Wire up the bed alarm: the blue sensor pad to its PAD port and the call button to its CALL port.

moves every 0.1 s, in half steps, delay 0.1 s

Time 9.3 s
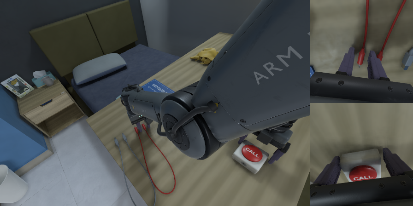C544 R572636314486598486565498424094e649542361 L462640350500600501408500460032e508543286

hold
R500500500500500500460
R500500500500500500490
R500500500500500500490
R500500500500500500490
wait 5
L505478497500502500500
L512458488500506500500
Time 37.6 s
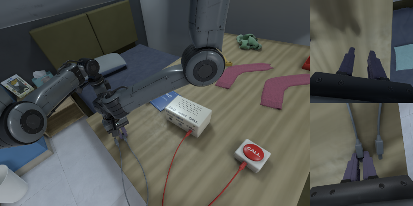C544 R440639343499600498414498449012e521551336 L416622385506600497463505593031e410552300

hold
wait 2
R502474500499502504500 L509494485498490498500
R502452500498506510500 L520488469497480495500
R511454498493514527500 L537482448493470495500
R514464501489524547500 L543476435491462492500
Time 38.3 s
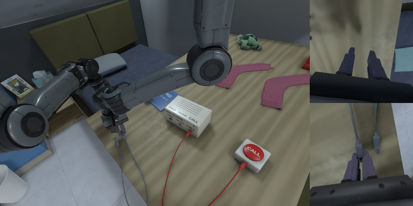C544 R439632343492600497413492452012e525551336 L419621380509600496453508588031e413552296

R521468506487528557500 L551474424489456492500
R524470511489530559500e557436373 L552472420487452491500
R524470513489530559500e544444409 L551472426487452491500
R522468510488530561500e539458446 L550474430490452490500
R523466508486530560500 L549474428490452490500
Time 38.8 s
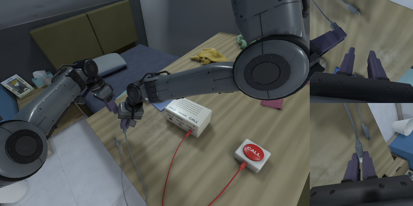C544 R445623346443582496421443479012e542538306 L432613359520598492422521559031e428546278

R525464509484530560500 L547472426487454491500
R526464511486528560500 L546472430489456492500
R526464513487526559500 L540476439491460492500
R520470510489522547500 L530482451493470495500
R515480509492516531500 L520488469495480495500
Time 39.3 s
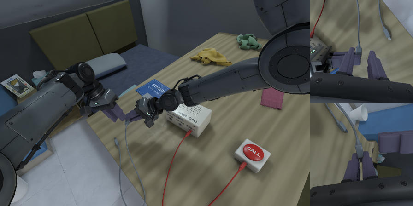C544 R452614348409541508459409504012e551533303 L445606339531595493407531520031e438533259

R506490503495508515500 L509494485496490497500
R502496502499502506500
R500500502
hold
hold
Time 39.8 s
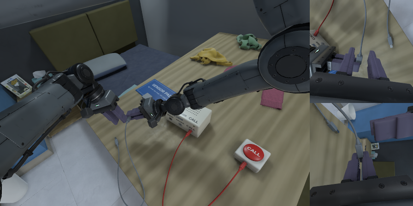C544 R453612349406531512470405508012e551534304 L447605336532594494407533513031e441529255

hold
R500500498
hold
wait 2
L508518512
L518534522
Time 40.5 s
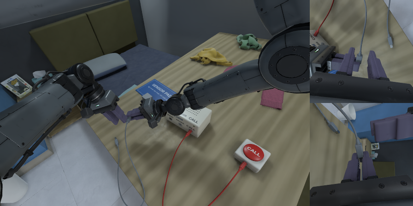C544 R453612349406531512470405508012e551534304 L447605336533594493407533513031e441529255

L518540522
L515536515502500500500
L509522506
hold
hold
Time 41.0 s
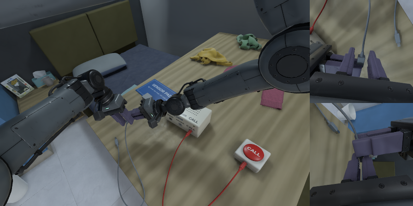C544 R453612349406531512470405508012e551534304 L451614340532594494407533514031e435535259

L502498500500500500468
hold
hold
hold
hold
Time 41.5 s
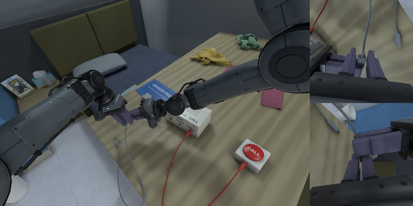C544 R453612349406531512470405508012e551534304 L451614340532594494407533514019e435535259

hold
hold
hold
R498502500500500500520
hold
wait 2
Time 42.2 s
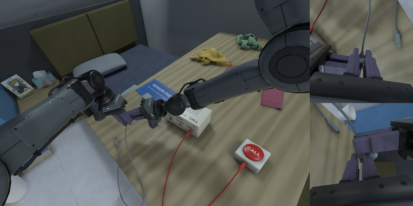C544 R453612349406531511470405508023e552534304 L451614340532594494406533514015e434535259

hold
hold
R504492501503494496500
R509480504509484494500
R525474509517474487500 L500500502
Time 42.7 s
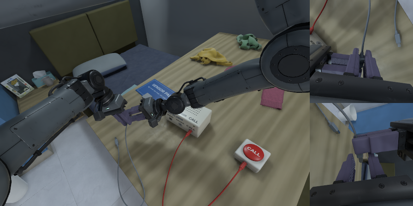C544 R453611349406533509468405505032e552533304 L451614340532594494407533514015e435535259

R548478515525466476500
R563484520532460472500 L508500502504506503500
R567486523534458470500 L524502501507516507500
R563486522534460472500 L538510501510526514500
R557488521531466475500 L551520500513534517500
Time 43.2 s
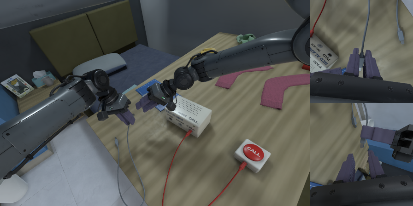C544 R469606354417555489451419467032e568530313 L454614341528596495407528522015e426537259

R557492519529468475500 L562530498513538517500
R563496520530464473500e539484538 L573546500511542518500
R572500528532460470500 L582560506508542520500
R575510533534460470500 L579564511509540518500
R574520531536460470500 L575560512507534516500
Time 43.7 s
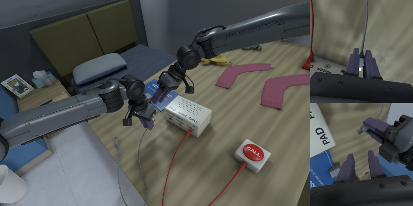C544 R487604361440578484452449429032e581525325 L472626342508600499419507558015e399550288

R572526528537460468500 L554546515504522509500
R572524528535460468500 L537528519502512502500
R570524530534460470500 L521514516
R566524529532462472500 L514502513
R547526519522474480500 L510498510500500500500
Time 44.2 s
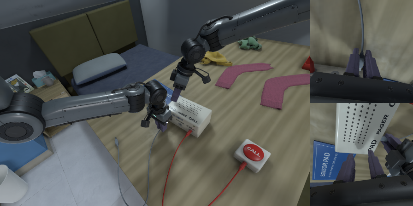C544 R507611369469595496476488404032e589519333 L484635347502600501428501569015e410552305

R525528509512486488500 L508498512
R512520502507494495500 L506500509
R504508501
hold
hold
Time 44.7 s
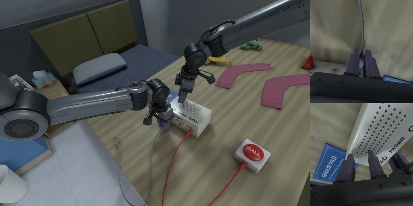C544 R512616371477597502485499401032e591517333 L485635348502600501428500569015e412552306

hold
hold
R498500502
R498498502
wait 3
R500506502
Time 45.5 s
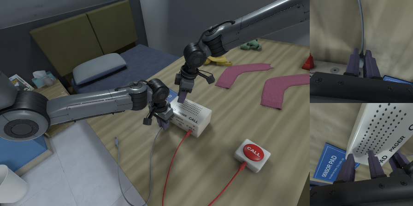C544 R512615372477597502485499401032e590517333 L485635349502600501428500569015e412552306

R502512502
R500514500
R498512500
R498512500
R498514502
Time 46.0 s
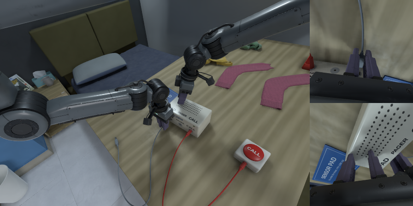C544 R512618372477597502485499401032e590518333 L485635348502600501428500569015e412552306

hold
hold
R498514502500500500500
L500498502
L501498504
L503498505
